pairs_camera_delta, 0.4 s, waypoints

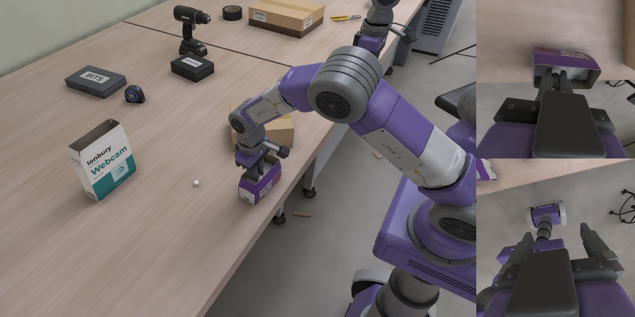R 350 -229 978, 2 73 68, 54 -58 61, 94. L 51 43 999, 13 63 77, 59 -67 45, 16. Camera 788, -2 -73 -68

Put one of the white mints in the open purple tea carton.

R: position x=+0 y=+0 z=+0 | L: position x=+5 y=+27 z=+34 rotation rx=+0.0 ry=-0.4 rz=-0.3 grip=-16
